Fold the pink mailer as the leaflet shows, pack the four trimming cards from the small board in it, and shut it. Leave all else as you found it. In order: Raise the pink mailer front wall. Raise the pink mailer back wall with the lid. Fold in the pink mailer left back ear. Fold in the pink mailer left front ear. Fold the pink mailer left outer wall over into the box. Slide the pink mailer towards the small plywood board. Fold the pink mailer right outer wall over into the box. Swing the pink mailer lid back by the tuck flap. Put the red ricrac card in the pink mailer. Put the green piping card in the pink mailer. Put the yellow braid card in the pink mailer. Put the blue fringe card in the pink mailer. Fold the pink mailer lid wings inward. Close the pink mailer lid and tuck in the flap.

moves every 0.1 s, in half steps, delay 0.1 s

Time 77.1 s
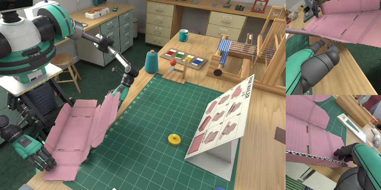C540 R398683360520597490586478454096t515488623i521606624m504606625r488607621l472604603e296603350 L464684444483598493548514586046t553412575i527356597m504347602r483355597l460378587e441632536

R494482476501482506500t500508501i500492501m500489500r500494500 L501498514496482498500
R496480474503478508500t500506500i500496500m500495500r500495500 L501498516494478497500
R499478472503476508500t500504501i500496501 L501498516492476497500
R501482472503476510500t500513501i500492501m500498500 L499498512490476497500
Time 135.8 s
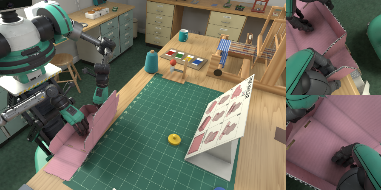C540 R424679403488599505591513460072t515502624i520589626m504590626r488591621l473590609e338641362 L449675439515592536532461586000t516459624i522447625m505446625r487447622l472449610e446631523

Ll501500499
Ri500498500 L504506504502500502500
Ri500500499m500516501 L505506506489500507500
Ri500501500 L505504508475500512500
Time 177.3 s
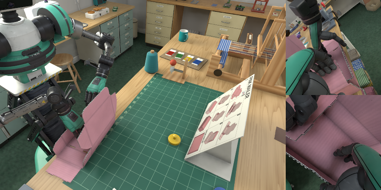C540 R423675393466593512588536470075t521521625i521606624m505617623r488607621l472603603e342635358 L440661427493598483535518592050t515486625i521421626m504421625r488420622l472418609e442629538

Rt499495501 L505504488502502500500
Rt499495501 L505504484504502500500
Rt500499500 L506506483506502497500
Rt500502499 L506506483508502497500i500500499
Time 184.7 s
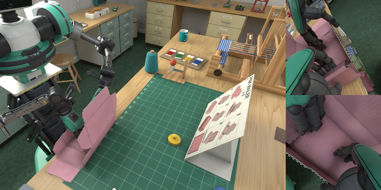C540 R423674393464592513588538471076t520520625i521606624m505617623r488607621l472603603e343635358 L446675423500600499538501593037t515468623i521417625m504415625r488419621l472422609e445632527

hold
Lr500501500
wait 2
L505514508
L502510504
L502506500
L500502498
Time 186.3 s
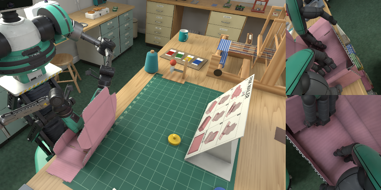C540 R422673390458591503590542492077t521519624i521606624m503617623r488607621l472603603e344633357 L446674422500600502537498593036t515469624i521418626m504417625r488420621l472422609e445632525

R493514485503474514500t498504501 Lt501490497i499507500
R493514485501474516500 Lt501489497i500507500m500503500r500502500l500501500
R493514487501472516500 Lt501488496
R495514484501474514500t496507498 Lt501487496i500508499r500502500
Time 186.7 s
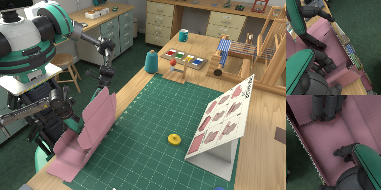C540 R422673387455589496589545508080t524516625i521606624m502617623r488607621l472603603e345631356 L446674422500600502537498593034t515468624i521419626m504419625r488421621l472422609e445632525

R495514488501482514500t493507498 Lt500487496i499509499m500503500r500502500
Rt492507498 Lt500487495i499510498m500504499
Rt490506499 Lt500486495i500511499r500502500l500501500
Rt488505500 Lt500485495m500504499r500502500
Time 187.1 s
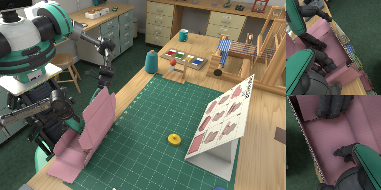C540 R422673386455588490587547517078t525518624i521606624m500618623r488607621l472603603e346630356 L445674422500600501537499593031t516466623i521420625m504419625r488423621l472423609e445632525

Rt488507501 Lt500484494i500511499m500504499r500503500
Lt500483493i499512498
Lt500482493i499513498m500505499l500501500
L504498496t500491497i500506499m500502500r500501500
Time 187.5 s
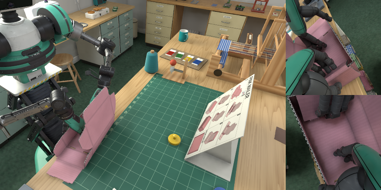C540 R422673386454588490587547517079t522517626i521606624m499618623r488607621l472603603e346630356 L445674422500600501537499593029t517465623i521421625m504420625r488424622l472423609e445632525

L501498494t500501500i501500500m500499500r500499500l500499500
L501496492t500501500i500498500
L501496490t500501500i500498500m500498500r500498500l500497500
Rt499500498 L499498490t500501500i500497500m500497500r500497500l500497500
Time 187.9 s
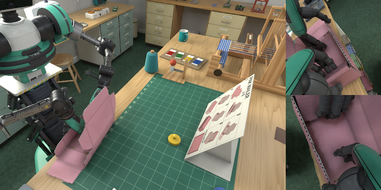C540 R422673385454588490587547517074t515522626i521606624m501617623r488607621l472603603e346630356 L445673422500600501537499593034t517468624i522419625m504420625r488423622l472423609e445632524

Rt501495497 L499500494t499500499i500497500m500496500r500496500l500496500
Rt502491497 Lt498511500i500494500m500494500r500495500l500495500
Rt502491498 Lt497517500r500498500l500497500
Rt503494499 Lt497519500i499496500r500501500
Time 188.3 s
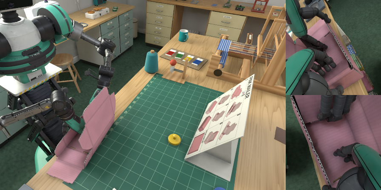C540 R423673385454588490587547518079t517517623i521606624m501616623r488607621l472603603e346630356 L445673421500600501537498593046t516475624i522414625m504414625r488418622l472418609e446633523

Rt504501501 Lt499509500i499498500
Rt504509503 Lt500501500
Rt503509504 L500502500i500501500
Rt502510504 L498502502i500503500
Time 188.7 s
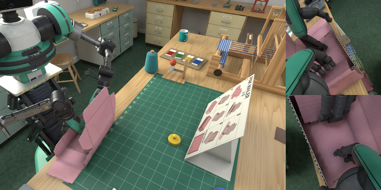C540 R423673385454588490587547518079t521517625i521606624m501616623r488607621l472603603e346630356 L445673421500600502537498593061t515487624i521411625m504413625r488419622l472417609e446633523

Rt502514501 Li500504500m500501500
Rt501514499 Li500504500m500502500r500502500
Rt500510496 Li500504500m500504500
Rt497497495 Lm500504500
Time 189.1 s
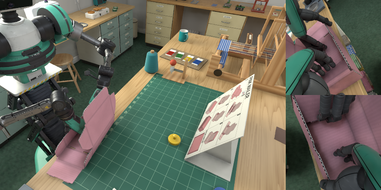C540 R422673385454588490587547518067t523529627i521606624m501617623r488607621l472603603e346630356 L445673421500600502537498593058t515486624i521414625m504414625r488419622l472417609e445633524

Rt496494494 Li501504500
hold
Rt496488503 Lm500502500r500499500
Rt497494505
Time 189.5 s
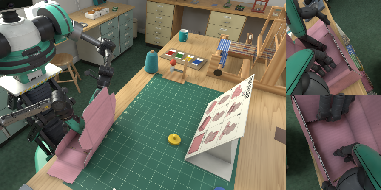C540 R423673385454588490587547518072t520524621i521606624m501617623r488607621l472603603e346630356 L445673421500600502537498593055t515486624i521416625m504416625r488420622l472417609e445633524

Lm500502500
Rt499502501 Lm499502501
Lt500496500i499501500m500500501r500504500l500504500
Rt500502500 L500504500t500495500r500505500l500505500
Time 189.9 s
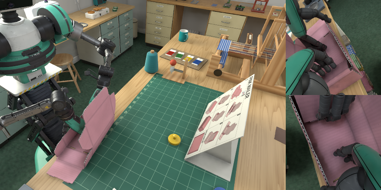C540 R422673385454588490587547518079t518517626i521606624m501617623r488607621l472603603e346630356 L445673421500600502537498593054t515486624i522417625m504417626r488419622l472417609e445633524

L500506502500498500500r500505500l500505500
L502506502500496500500t500496500m500499499r500501500l501505500
L502506502t500497500i500499500l501505500
L502506502t500497500l500505500
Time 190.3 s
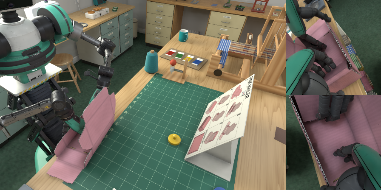C540 R422673385454588490587547518079t518517626i521606624m501617623r488607621l472603603e346630356 L445674421500600501536499593049t515481624i521417625m504416625r487423622l472424609e445633524

L500506504502498500500t500497500l500505500
L502506504502496500500t500497500l500505500
L502506502500496500500t500497500l500505500
L502506502500496500500t500497500l500505500
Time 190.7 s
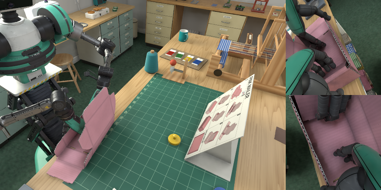C540 R422673385454588490587547518079t518517626i521606624m501617623r488607621l472603603e346630356 L445675422501600502534498594047t515478624i521416625m504416625r487422622l472431609e445633525

L502506502t500497500l500502500
Lt500497500l500499500
Lt500497500
Lt500497500
Lt500497500l500501500
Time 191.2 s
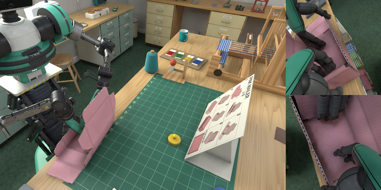C540 R422673385454588490587547518079t518517626i521606624m501617623r488607621l472603603e346630356 L445676422501600502533498594042t515473624i521416625m504416625r488422622l472431609e444633526

Ll500501500
Lt500497500
hold
Lt500498500
Lt499498500
hold
Lt500498500
Lt500498500
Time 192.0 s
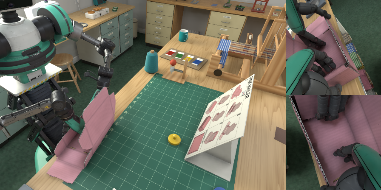C540 R422673385454588490587547518079t518517626i521606624m501617623r488607621l472603603e346630356 L445676422501600502533498594036t515467624i521416625m504416625r488422622l473431609e444633526

Lt500498500
Lt500497500
Lt501495498i500504500m500502500r500499500l500488500
hold
Lt501494498i500505500m500503500r500501500l500492500
L500502498t501494498i500504500
Lt501493498l500499500
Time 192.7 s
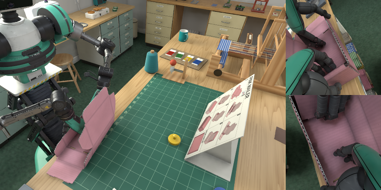C540 R423673385454588490587547518079t518517626i521606624m501617623r488607621l472603603e346630356 L445676422501600502533498594032t515465624i521419625m504418625r488421622l473420610e444633526

Lt501491498i500504500m500502500r500502500
Lt501490497
L500502496t501489497i500505500m500502500r500502500
Lt501488496i500506499m500502500r500503499
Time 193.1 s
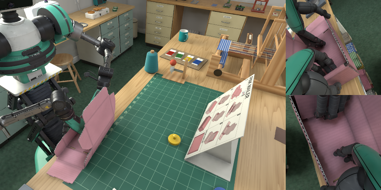C540 R423673385454588490586547518079t518517626i521606624m501617623r488607621l472603603e346630356 L445676422501600502533498594029t515464624i521421625m504420625r488423622l473419610e444633526

L500502496t501487495i500506499m500503499
Lt502485495i500506499
Lt502484494i500506499r500502500
Lt502483494m500502500
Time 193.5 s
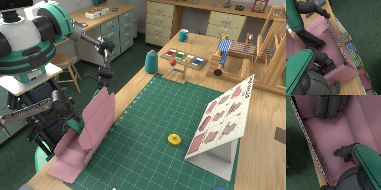C540 R423673385454588490586547518079t518517626i521606624m501616623r488607621l472603603e346630356 L445676423501600502533498594026t515463623i521423625m504422624r488424621l473419610e444633526

Lt502483494i500507499
Lt502482493r500503500
Lm500502500
Lt502480492i500508499m500503500
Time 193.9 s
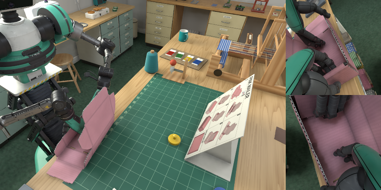C540 R423673385454588490586547517079t518517626i521606624m501616623r488607621l472603603e346630356 L445676423501600502533498594025t515463623i521423625m504422625r487424621l473419610e444633526

L500500496t503479491i500509498r500504499
L500500498t503477490i500510498m500504499
Lt503477490i499510498
L500500498t503477490i499511499m500504499
